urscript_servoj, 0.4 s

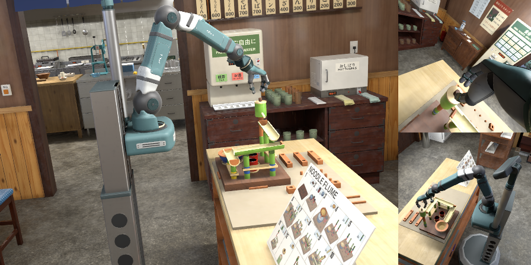R joints -24 15 109 14 14, 573 253 369, 3 17 -98, 97 22 6, 27, tips 15 26 124, 24 68 126, 6 67 125. Torso joints 751. Base. Camera 108 -1681 736, 8 96 -27, 99 -11 -8
servoj([-0.4182, 0.2601, 1.9076, 0.2482, 0.2474])
rq_move(183)
set_thumb([0.015, 0.026, 0.124])
set_index([0.024, 0.068, 0.126])
set_middle([0.006, 0.067, 0.125])
set_torso([0.751])
set_base([0.000, 0.000, 0.0000])

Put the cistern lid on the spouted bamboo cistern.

servoj([-0.5101, 0.1044, 1.9849, 0.3803, 0.0796])
rq_move(88)
set_thumb([0.015, 0.008, 0.124])
set_index([0.024, 0.085, 0.125])
set_middle([0.006, 0.086, 0.125])
set_base([0.000, 0.000, -0.0002])
